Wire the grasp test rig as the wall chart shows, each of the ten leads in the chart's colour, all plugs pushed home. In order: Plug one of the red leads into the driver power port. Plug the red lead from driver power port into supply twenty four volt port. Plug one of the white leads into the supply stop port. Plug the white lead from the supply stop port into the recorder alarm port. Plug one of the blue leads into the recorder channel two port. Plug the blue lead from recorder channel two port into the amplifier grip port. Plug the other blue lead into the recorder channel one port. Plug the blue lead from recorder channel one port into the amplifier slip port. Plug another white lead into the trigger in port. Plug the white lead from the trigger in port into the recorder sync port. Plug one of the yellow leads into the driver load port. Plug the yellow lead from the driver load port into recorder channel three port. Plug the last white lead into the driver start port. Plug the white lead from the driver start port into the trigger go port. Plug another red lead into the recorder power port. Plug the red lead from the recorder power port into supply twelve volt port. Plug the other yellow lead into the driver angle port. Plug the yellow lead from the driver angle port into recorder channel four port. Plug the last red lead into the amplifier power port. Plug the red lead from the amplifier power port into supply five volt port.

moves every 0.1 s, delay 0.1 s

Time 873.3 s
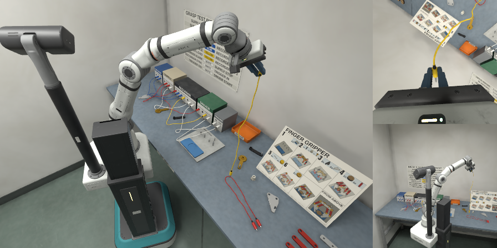C543 R570592412568571519428557541012e453595428

hold
hold
hold
hold
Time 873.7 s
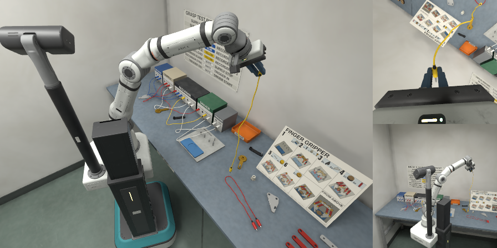C543 R570592412568571519428557541012e453595428

hold
hold
hold
hold
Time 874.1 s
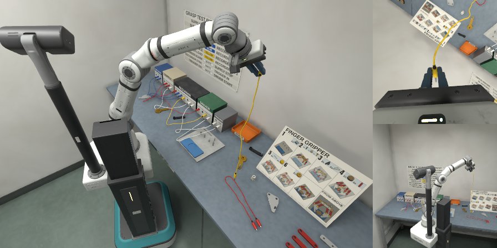C543 R570592412568571519428557541012e453595428

hold
hold
hold
hold
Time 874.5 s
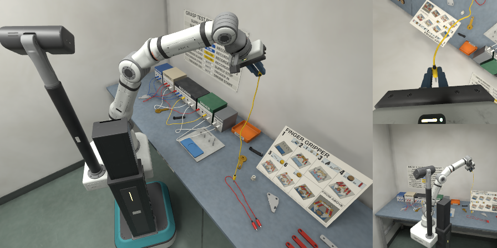C543 R570592412568571519428557541012e453595428

hold
hold
hold
hold
